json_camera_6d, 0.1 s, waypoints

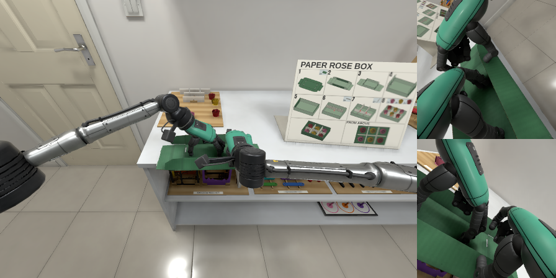R 72 41 520, 0 41 91, 0 -91 41, 33, tips 16 14 109, 15 80 110, 6 44 74, -10 40 66, -22 39 59. L -12 51 537, -1 70 71, -100 0 -1, 84, tips 15 3 124, 24 -96 125, 8 -97 125, -10 -40 66, -22 -39 59. Base. Head 0 27. Camera 1193, 0 -74 -67
{"right": {"position": [0.072, 0.041, 0.520], "rotation": [-1.000, -0.001, 0.001, 0.001, -0.912, 0.411], "gripper": 0.033, "thumb": [0.016, 0.014, 0.109], "index": [0.015, 0.080, 0.110], "middle": [0.006, 0.044, 0.074], "ring": [-0.010, 0.040, 0.066], "little": [-0.022, 0.039, 0.059]}, "left": {"position": [-0.012, 0.051, 0.537], "rotation": [0.008, 0.714, -0.700, -1.000, -0.001, -0.012], "gripper": 0.084, "thumb": [0.015, 0.003, 0.124], "index": [0.024, -0.096, 0.125], "middle": [0.008, -0.097, 0.125], "ring": [-0.010, -0.040, 0.066], "little": [-0.022, -0.039, 0.059]}, "base": [0.000, 0.000, 0.000], "head": [0.005, 0.479]}

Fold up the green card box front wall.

{"right": {"position": [0.072, 0.046, 0.505], "rotation": [-1.000, 0.000, 0.002, 0.001, -0.912, 0.409], "gripper": 0.034, "thumb": [0.016, 0.013, 0.111], "index": [0.015, 0.079, 0.111], "middle": [0.006, 0.043, 0.074], "ring": [-0.010, 0.040, 0.066], "little": [-0.021, 0.039, 0.059]}, "left": {"position": [-0.014, 0.059, 0.542], "rotation": [0.000, 0.708, -0.707, -0.999, -0.027, -0.028], "gripper": 0.083, "thumb": [0.015, 0.003, 0.124], "index": [0.024, -0.094, 0.126], "middle": [0.008, -0.095, 0.126], "ring": [-0.010, -0.041, 0.066], "little": [-0.021, -0.039, 0.060]}, "base": [0.000, 0.000, 0.000], "head": [0.004, 0.477]}
